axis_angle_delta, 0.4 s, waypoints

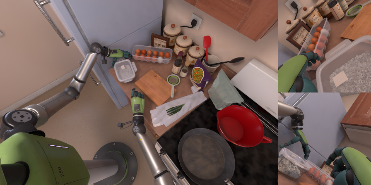R 543 105 93, 51 65 -56, 35 44 83, 42, tips 15 8 117, 15 86 118, 6 44 74, -10 40 66, -22 39 60. L 647 381 69, 10 -4 -99, -93 36 -11, 96, tips 15 28 113, 21 -122 113, 4 -123 114, -12 -123 111, -28 -117 93. Camera 368 -218 830, 25 38 -89, 75 -66 -8

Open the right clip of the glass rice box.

right gripper: 4.1; thumb: 0.0 0.0 0.0; index: 0.0 0.0 0.0; middle: 0.0 0.0 -0.1; ring: 0.0 0.0 0.0; little: 0.1 0.0 0.1
left position: 0.0 0.0 -1.5; rotation: 0.24 -0.75 0.61 0.1; thumb: 0.0 -0.3 0.2; index: 0.0 0.3 0.1; middle: 0.0 0.2 0.1; ring: 0.0 0.5 0.4; little: 0.0 0.2 0.2
